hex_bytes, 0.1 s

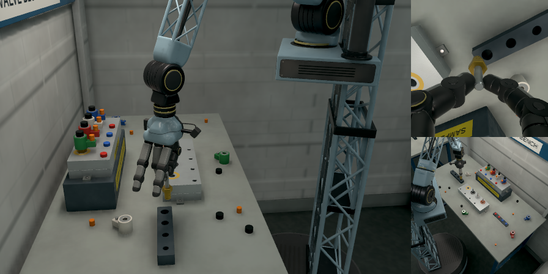R -107 528 980, -1 100 0, -41 0 -91, 7, tips 0 -17 175, 30 106 171, 0 13 178, -30 107 171. Base. Camera 684, 0 39 92, 100 -1 0

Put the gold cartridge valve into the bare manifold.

7EF74D7E47FA7F5589FFF800800800800800800800800800800800800800800800
